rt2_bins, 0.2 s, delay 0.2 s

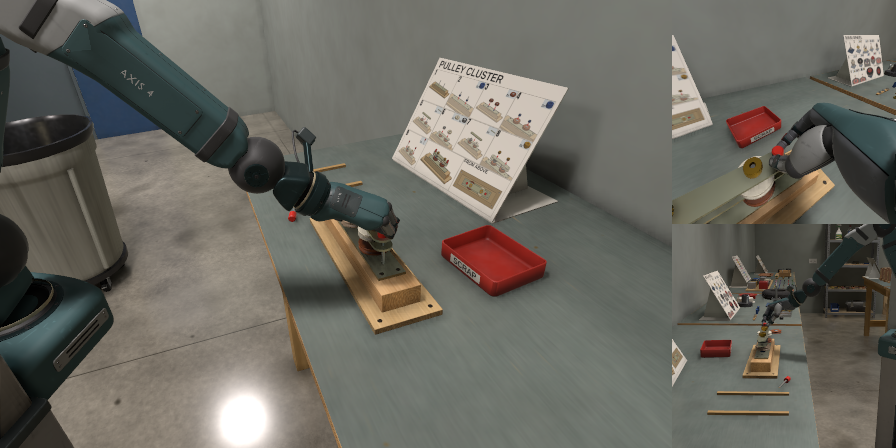R 287 -525 129, 60 -23 -77, -35 -94 0, 4, tips 15 33 124, 16 59 125, 7 44 68. Base. Camera -321 -594 505, 84 20 -51, 19 -98 -7

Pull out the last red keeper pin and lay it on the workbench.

0 129 129 132 128 128 128 255 128 128 128 128 128 128 128 128 127 128 128 128
